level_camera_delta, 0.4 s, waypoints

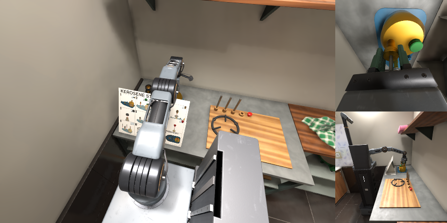R 51 674 743, 0 100 0, -8 0 -100, 33. Base. Head -75 52. Camera 836, 0 79 61, 100 0 0

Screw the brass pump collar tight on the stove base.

R501498500500508500494 B500500500 E500500
